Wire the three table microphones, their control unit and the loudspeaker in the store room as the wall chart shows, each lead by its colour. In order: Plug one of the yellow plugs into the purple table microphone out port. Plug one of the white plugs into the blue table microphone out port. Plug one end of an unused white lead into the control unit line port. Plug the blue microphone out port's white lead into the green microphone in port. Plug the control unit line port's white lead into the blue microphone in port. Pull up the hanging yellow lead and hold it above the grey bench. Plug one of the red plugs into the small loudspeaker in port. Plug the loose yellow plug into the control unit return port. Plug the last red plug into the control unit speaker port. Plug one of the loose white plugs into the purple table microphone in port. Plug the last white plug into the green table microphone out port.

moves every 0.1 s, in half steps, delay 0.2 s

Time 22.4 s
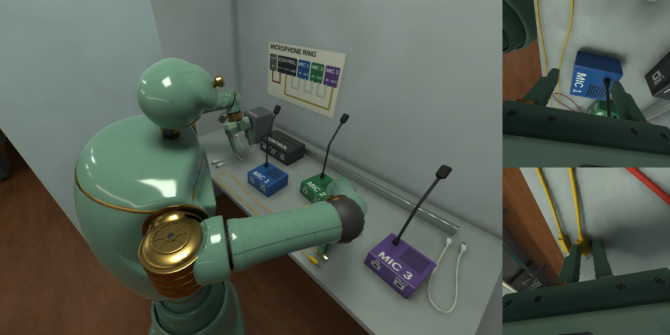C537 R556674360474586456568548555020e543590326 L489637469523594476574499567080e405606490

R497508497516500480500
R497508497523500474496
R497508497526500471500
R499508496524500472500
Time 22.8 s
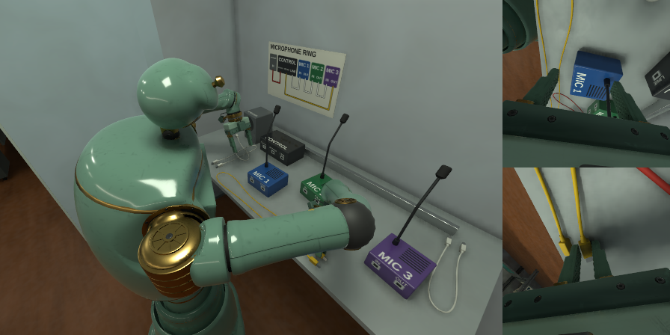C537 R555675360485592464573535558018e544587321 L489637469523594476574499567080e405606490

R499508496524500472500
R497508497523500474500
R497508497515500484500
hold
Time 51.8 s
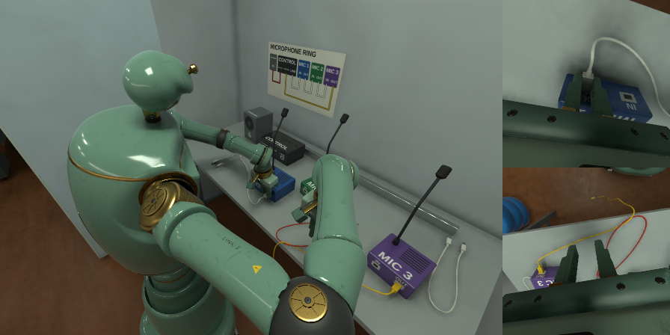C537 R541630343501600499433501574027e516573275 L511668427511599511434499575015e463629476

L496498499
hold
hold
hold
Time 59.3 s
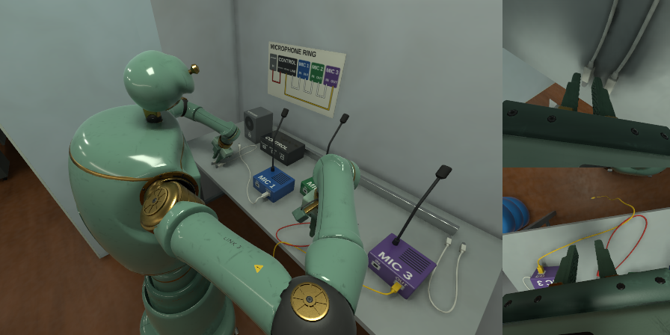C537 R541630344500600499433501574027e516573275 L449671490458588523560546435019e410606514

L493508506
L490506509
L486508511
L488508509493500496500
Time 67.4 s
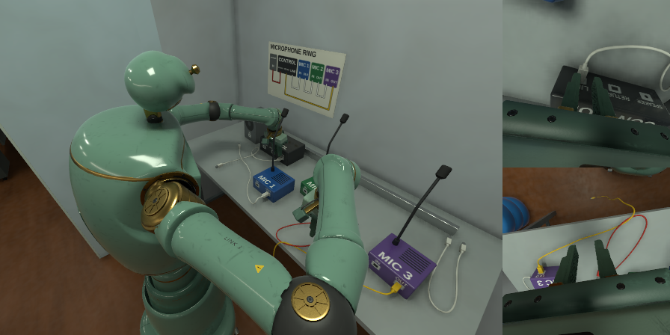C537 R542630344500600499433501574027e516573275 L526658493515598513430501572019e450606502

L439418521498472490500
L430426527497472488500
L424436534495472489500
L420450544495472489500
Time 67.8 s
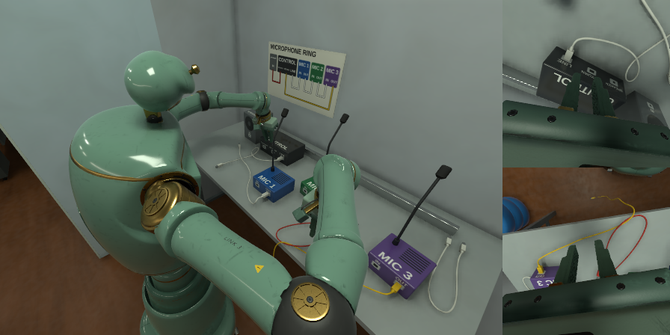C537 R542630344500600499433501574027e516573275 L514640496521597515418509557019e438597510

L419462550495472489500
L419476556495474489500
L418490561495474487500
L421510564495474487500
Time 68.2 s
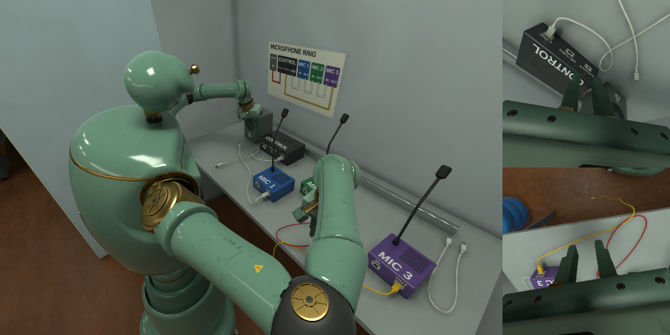C537 R541630344500600499433501574027e516573275 L497630505527595517410518539019e418591515

L425524565495474487500
L433542563493474487500
L442556561493474487500
L456572558494474485500
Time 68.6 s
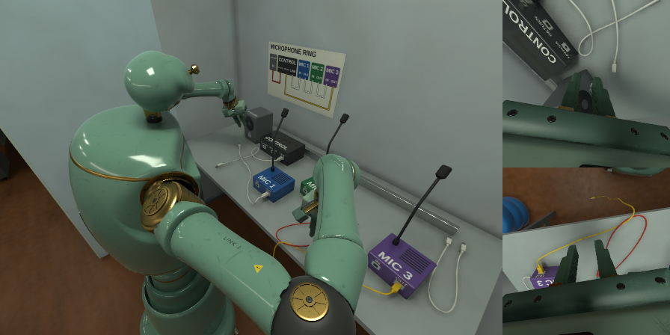C537 R541630344500600499433501574027e516573275 L482633517532593519406528522019e394589515

L471582550494474485500
L483588541492474485500
L494592534492476485500
L502588526495482489500
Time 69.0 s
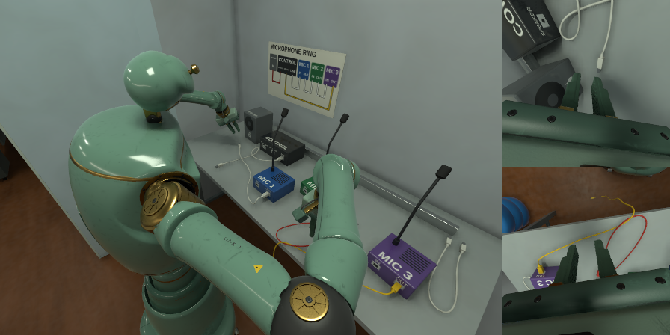C537 R541630344500600499433501574027e516573275 L472650530538590521408539499019e382587511

L508574517496488493500
L506542507
L502514501500496498500
hold
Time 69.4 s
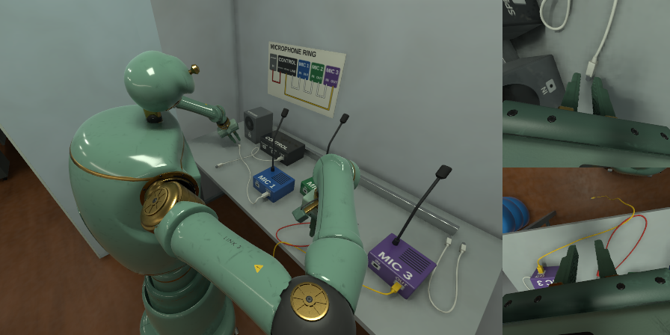C537 R541630344500600499433501574027e516573275 L472668535542588522412545487019e384591512

hold
L501520498
L503538497
L504536499
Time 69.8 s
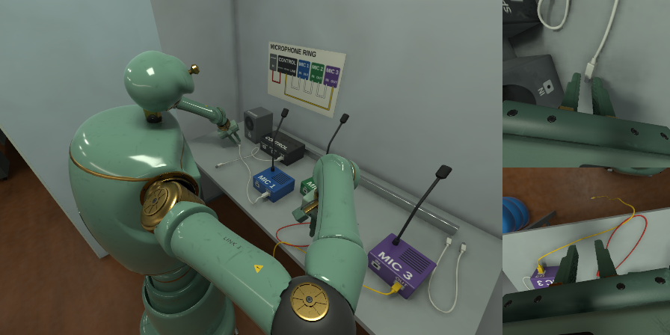C537 R541630344500600499433501574027e516573275 L472669535542588523412546486019e385591512

L502522500
L504510499
L506508501
L511508502
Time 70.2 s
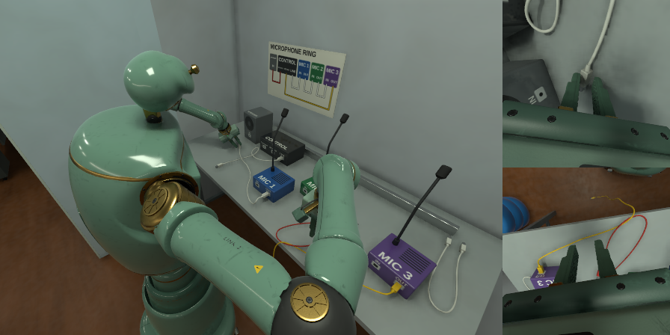C537 R541630344501600499433501574027e516573275 L473675534543587523413547486019e387594513

L511508502
L509508502498500509500
L509508502497500515500
L509508502498500525500
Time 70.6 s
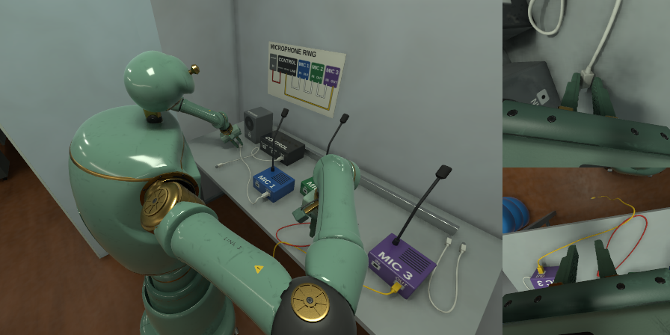C537 R541630344500600499433501574027e516573275 L475675535543587523413547486019e389595513

L507508503496500534496e553512508
L506508501494500536500e562512508
L506508501496500536500e565514505
L502508500495500538500
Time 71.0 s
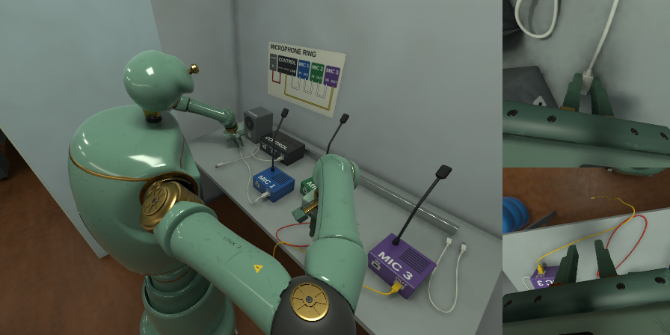C537 R541630344501600499433501574027e516573275 L476675535523595520405526484016e396597514

L502508500496500536500
L500506500497502521497
L500504500497502507496
L498504500500500500490
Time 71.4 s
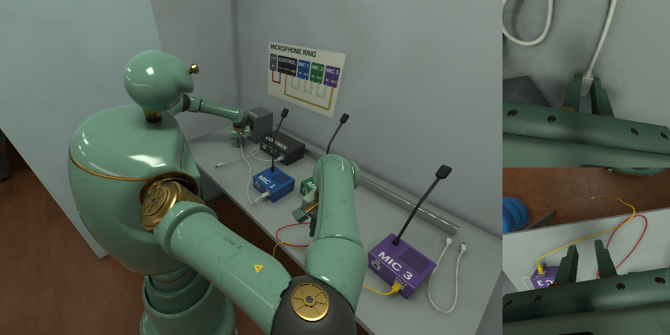C537 R541630344500600499433501574027e516573275 L477676535497599517401500484016e411600515

hold
hold
hold
L500474482
L499444461499502502500
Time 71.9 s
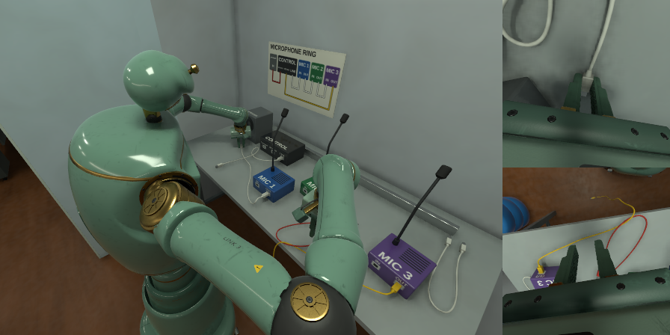C537 R541630344500600499433501574027e516573275 L477676535497599517401500484015e412600515

L502430438499508502500
L504434421498514500500
L506444410498520500500
L504454404498524500500
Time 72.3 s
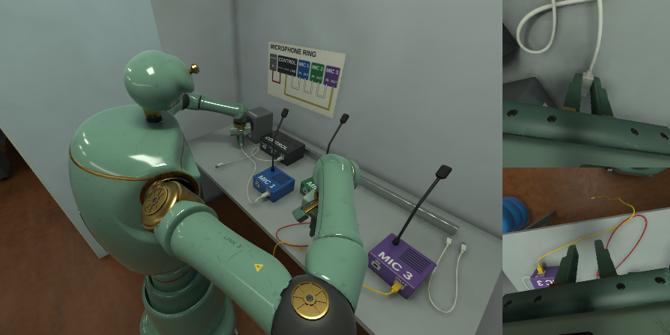C537 R541630344500600499433501574027e516573275 L477667527497599516401499487015e410597515

L505466398496524501500
L506472394496524501500
L506480394499522502500
L505486390498520500500
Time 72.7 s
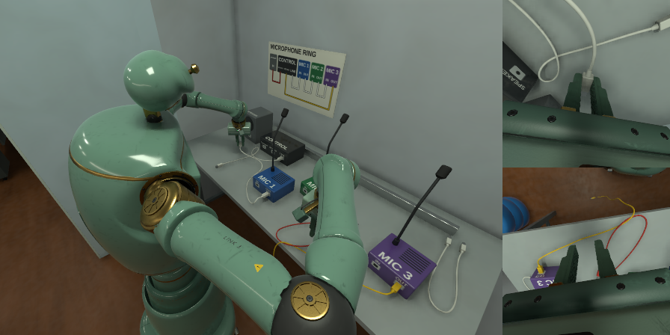C537 R541630344500600499433501574027e516573275 L478658510499599516400499501015e411595516

L504490388498520500500
L507494391498522500500
L509498391498522500500
L510500393498522500500
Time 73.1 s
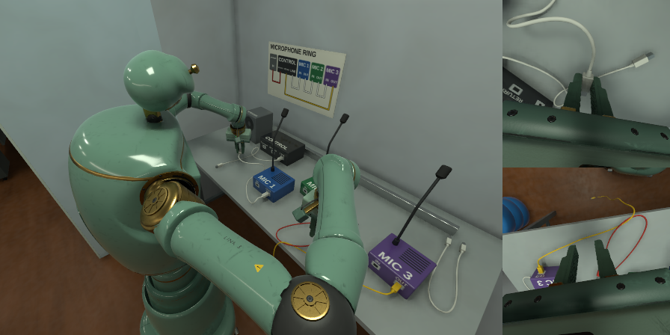C537 R541630344500600499433501574027e516573275 L480654488501599515401499517015e420595515

L514502392498522500500
L518502395498522500500
L523502398498522499500
L527502399498520499500
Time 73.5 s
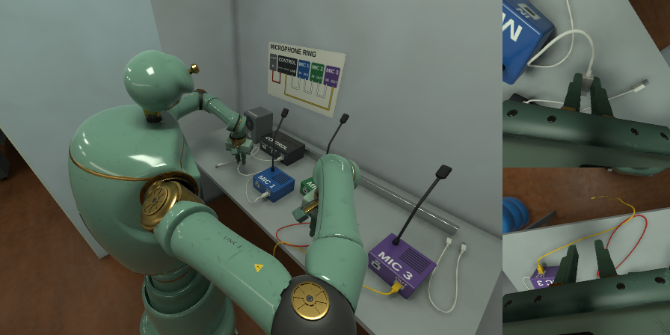C537 R541630344500600499433501574027e516573275 L483654462503599514406498535015e438596510

L536502399500520498500
L542502400500522500500
L551504404500522500500
L559508410498520499500e564522421
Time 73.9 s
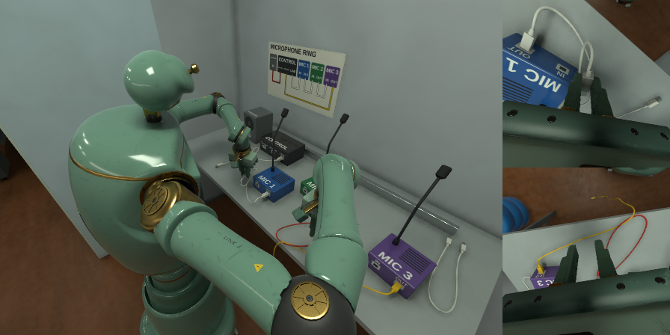C537 R541630344501600499433501574027e516573275 L489655440506599513413499549015e459596497

L566516421497520497500e548534427
L572524432499520496500e538538427
L583530443500520498500e531542431
L590536456500520498500e522546435
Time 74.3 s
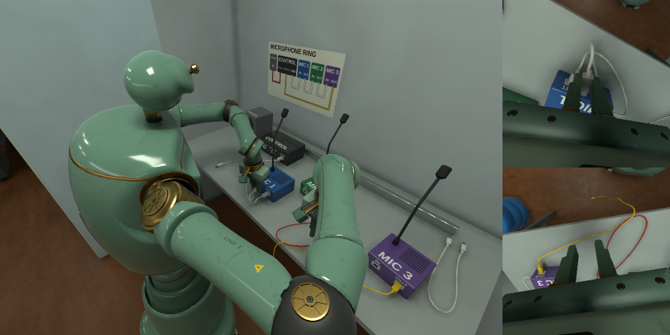C537 R542630344500600499433501574027e516573275 L500656423507599512420498560015e474600480

L595538476499520496500e511546444
L598534497499522496500
L593526529501522496500
L587516555501522496500
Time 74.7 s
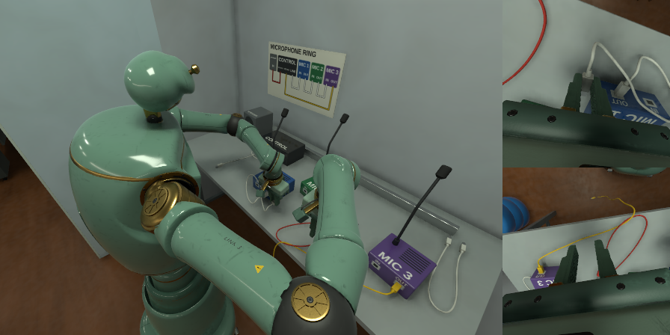C537 R542630344500600499433501574027e516573275 L521664411509599511431498573015e479608465

L575508565501520496500
L560502562501516496500
L534500539
hold
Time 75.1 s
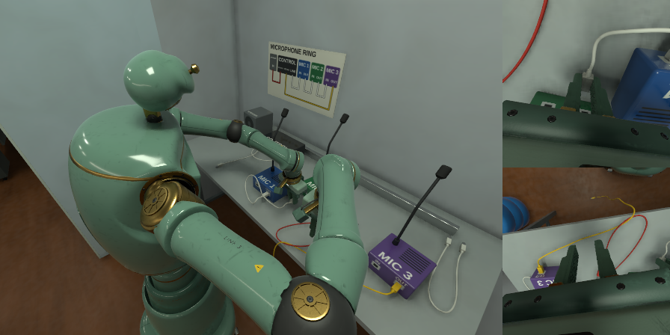C537 R542630344500600499433501574027e516573275 L538668418512599510443498582015e480612461

hold
L499500504
hold
hold
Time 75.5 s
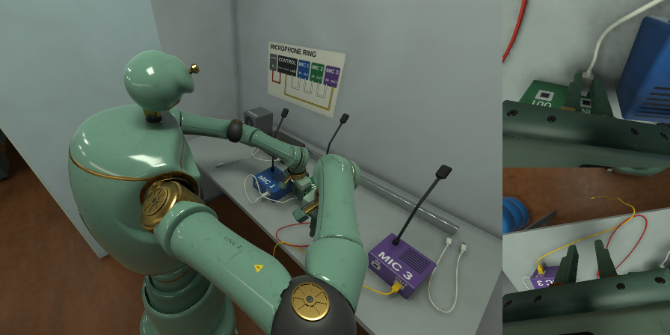C537 R541630344500600499433501574027e516573275 L544668424514599510447499585015e479612462

L500498502
hold
L499498502
hold
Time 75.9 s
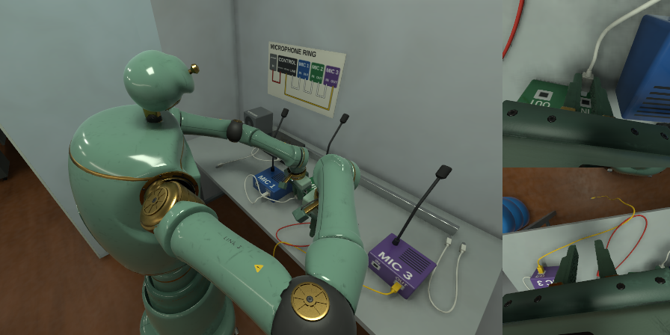C537 R541630344500600499433501574027e516573275 L544668425514599510447499585015e479612462

hold
L500500500
L501500506
L506500517500502500500
L509498522
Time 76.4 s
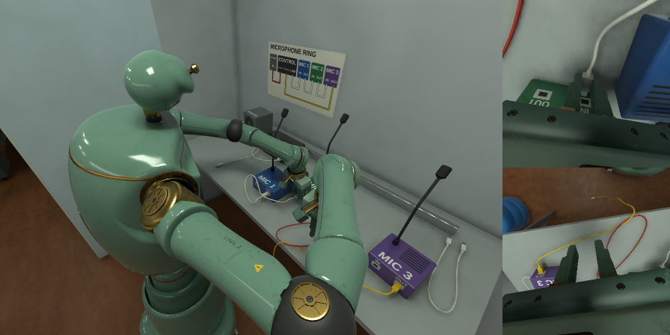C537 R541630344500600499433501574027e516573275 L544668425514599510447499585015e479612462

L510498516
L510498508
L510498506
L510500506
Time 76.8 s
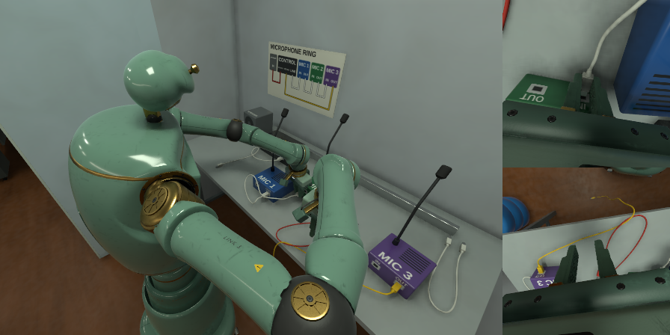C537 R541630344500600499433501574027e516573275 L546668428514599510448499585015e479612463

L510502506
L512504507
L512508507
L512510507
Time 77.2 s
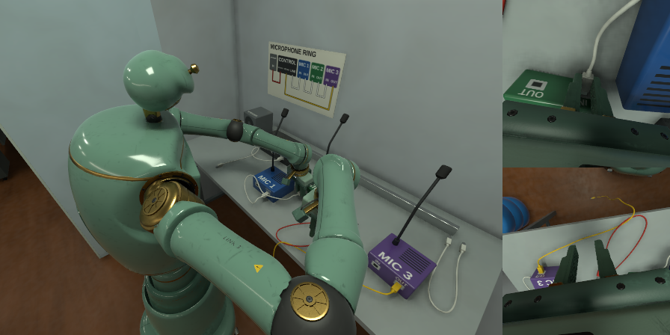C537 R541630344501600499433501574027e516573275 L548668430514599510448499585015e480611462

L515510511
L515510511
hold
L507506504
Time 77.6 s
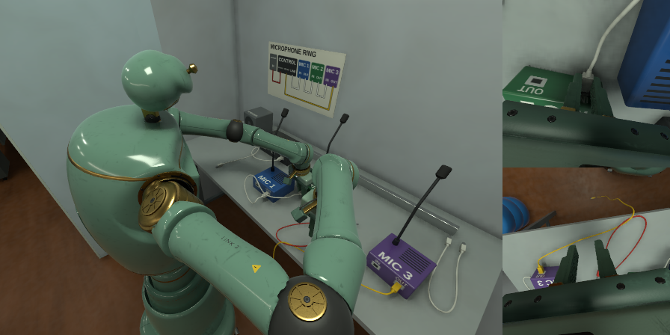C537 R541630344501600499433501574027e516573275 L549668430514599510448499585015e480611460

L503502503
L498500500
L496500499
L495500497
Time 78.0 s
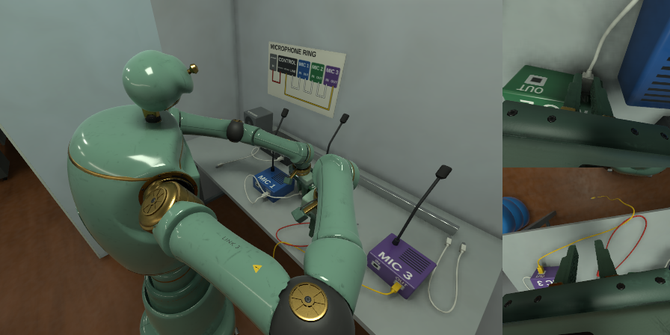C537 R541630344501600499433501574027e516573275 L550668431513599510448499585015e480611460

hold
L495498497498500500500
hold
hold
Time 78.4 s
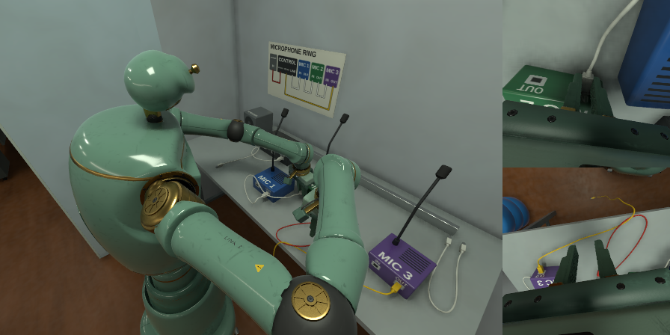C537 R542630344500600499433501574027e516573275 L550668431514598510448499585015e480611461

L495498497500500500514
L495498497500500502512
hold
L500500500500500500500
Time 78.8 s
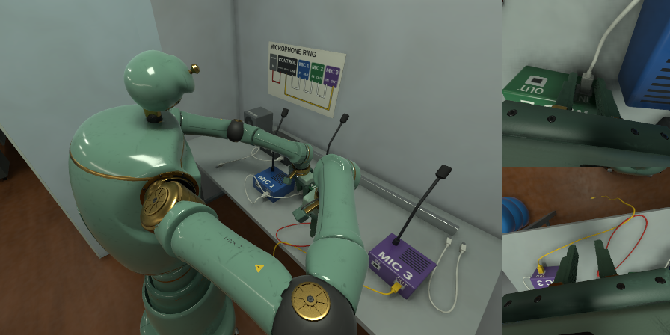C537 R542630344500600499433501574027e516573275 L549668430514599509448500585029e480611462

hold
hold
hold
hold
L482460500501508504492
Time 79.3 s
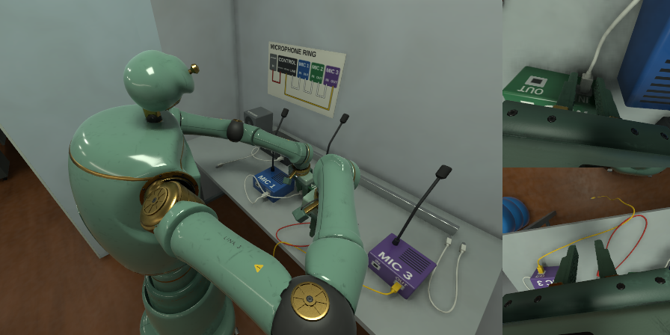C537 R541630344500600499433501574027e516573275 L549668430514599510448499585027e480611461

L463422500504516507500
L450410506507524511500
L447422509508536515500
L465452506508564517500
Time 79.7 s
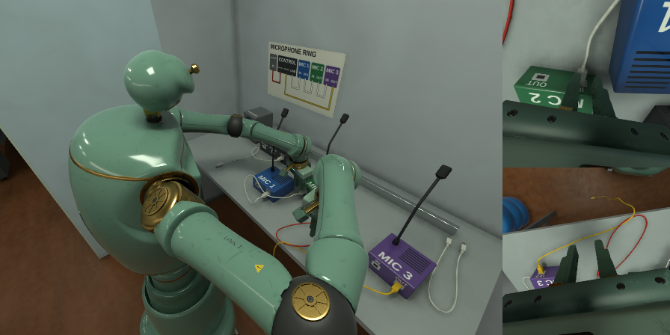C537 R542630344500600499433501574027e516573275 L544658430512599510455496589019e480608465

L486482503510592514500
L496498499510606514500
L498500499509608512500
L500500500511608512500e498524490
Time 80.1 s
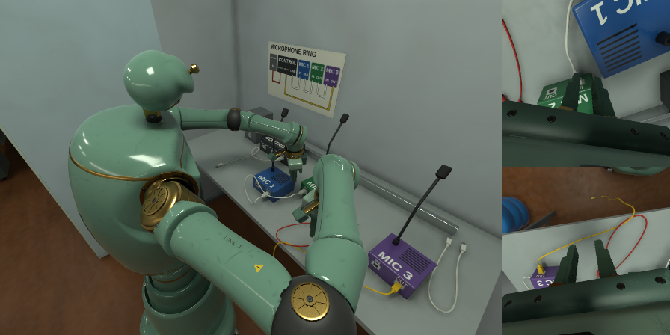C537 R542630344500600499433501574027e516573275 L540650431508599512508488599019e479603470

L494494501511604512500
L469472509508578515500
L443446520506550515500
L424438528506536515500
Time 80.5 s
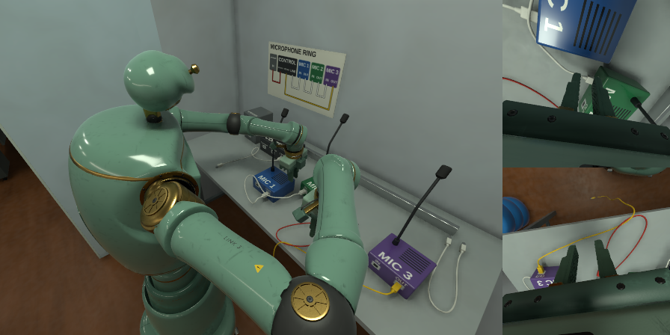C537 R542630344500600499433501574027e516573275 L541649430509599513570485570019e478607468

L418444534504534518500
L417454538505534519500
L413460541505532519500e466442557
L412468543503532520500e460444557
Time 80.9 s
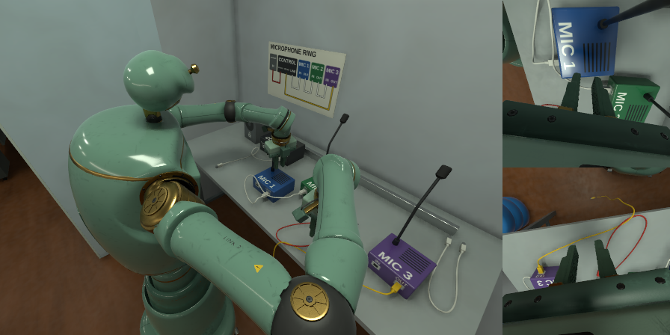C537 R541630344500600499433501574027e516573275 L524637435501599515592493539019e475598479

L413474547501532520500e453444554
L413480549501532520500e448448551
L411484550501532520500e444456550
L410492552499532521500e443468544
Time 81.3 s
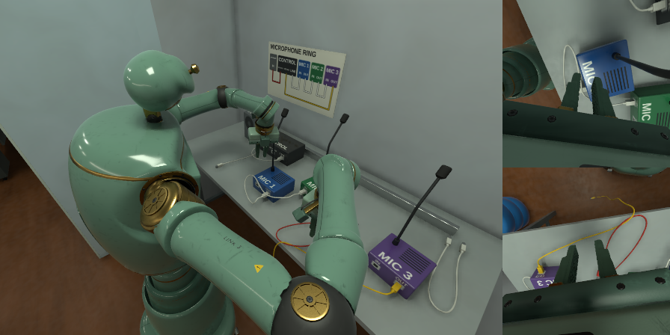C537 R542630344500600499433501574027e516573275 L506631444493598517599505514019e466586492

L410500554499532521500e436474544
L412508556499532521500e434478540
L415514557497532521500e429490539
L419524556497530521500e430498535
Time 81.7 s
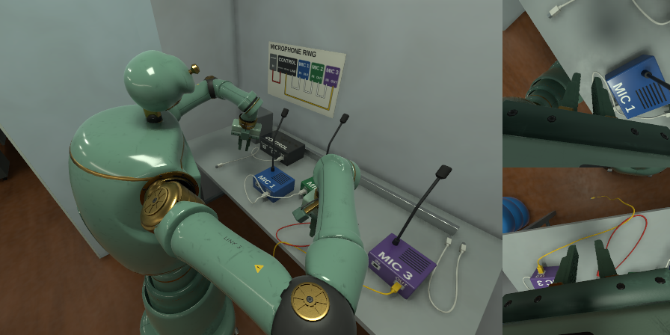C537 R542630344500600499433501574027e516573275 L487630455484597520598519489019e453579502

L423532555497530521500
L427542556495532522500
L433552555493532522500e434532524
L441562553493530522500
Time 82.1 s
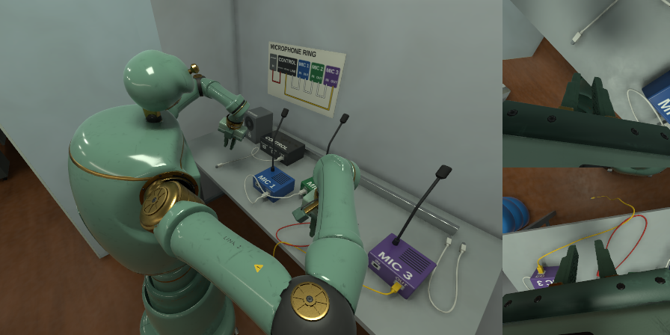C537 R541630344500600499433501574027e516573275 L472635465476595522590530468019e437579510

L451568546493530522500
L465576541492530520500
L476582537492530518500
L487582530493524516500
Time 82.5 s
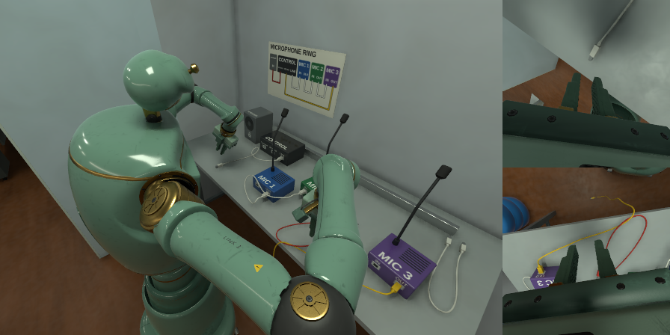C537 R541630344500600499433501574027e516573275 L458651477465591523571542444019e425589514

L497574521495516512500
L500546510497510505500
hold
hold
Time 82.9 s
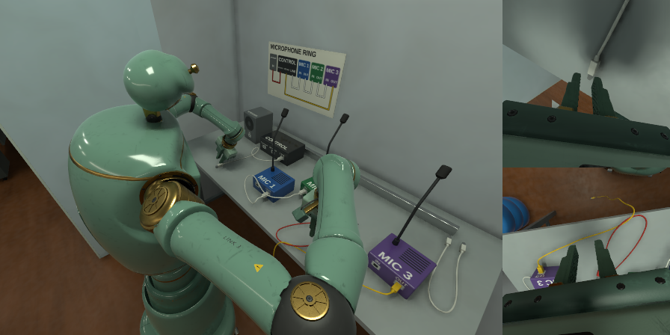C537 R541630344500600499433501574027e516573275 L455667483458587525556546431019e422600514

hold
hold
L500500500
L500512500
L502534501500498500500
